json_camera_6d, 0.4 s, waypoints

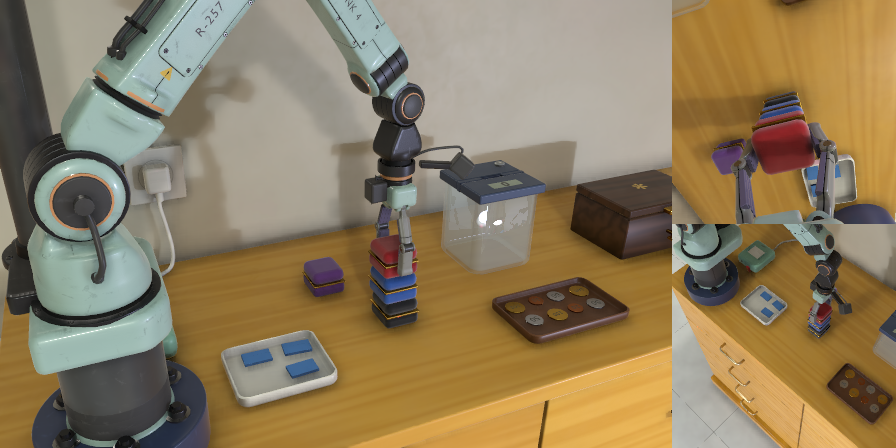R 74 39 841, 1 90 43, 38 39 -84, 51. Camera 497, -1 -90 -43
{"arm": {"position": [0.074, 0.039, 0.841], "rotation": [0.923, -0.173, 0.342, 0.384, 0.394, -0.835], "gripper": 0.051}}

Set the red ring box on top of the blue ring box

{"arm": {"position": [0.074, 0.040, 0.841], "rotation": [0.924, -0.172, 0.342, 0.383, 0.394, -0.836], "gripper": 0.080}}
